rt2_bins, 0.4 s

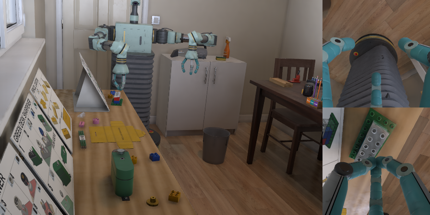R 638 -99 93, 0 0 -100, 10 100 0, 0, tips 0 -7 146, 5 2 147, -5 2 147. L 331 395 156, 0 0 -100, 99 -11 0, 76, tips 0 46 147, 39 -23 147, -40 -23 146. Base. Camera 2674 -160 598, -95 15 -29, 13 99 7

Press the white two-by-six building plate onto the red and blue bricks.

0 129 121 123 128 128 128 167 128 134 122 122 124 117 134 124 117 128 128 128 128 128 128 118 128 128 128 128 128 128 128 128 128 128 128 128
